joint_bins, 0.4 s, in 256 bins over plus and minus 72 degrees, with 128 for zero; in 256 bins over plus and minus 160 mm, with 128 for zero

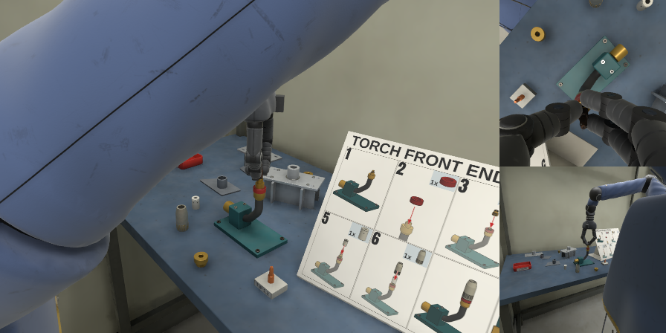R joints 127 13 -104 116 -70 30 142, 576 97 179, 0 -1 -100, 61 79 0, 0, tips 0 -12 176, 15 6 176, -15 13 178. Torso joints 556. Camera 212 -502 495, 46 79 -41, 87 -49 2

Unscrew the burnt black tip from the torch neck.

133 128 122 129 135 130 54 0 128 129 127 128 127 127 128 127 128 128
